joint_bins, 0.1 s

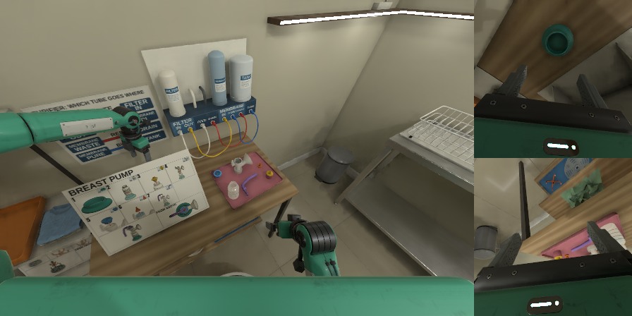R joints -23 -1 -11 143 -2 -93 8, 358 -176 880, 46 12 -88, -3 99 12, 110. L joints 101 50 -124 80 -82 74 1, 636 447 956, -9 12 -99, -44 -90 -7, 84. Torso joints 706. Base. Camera 134 2 1497, 68 0 -73, 0 -100 0

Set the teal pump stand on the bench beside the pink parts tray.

128 128 128 128 128 128 128 255 120 125 129 120 131 128 119 196 128 128 128 128
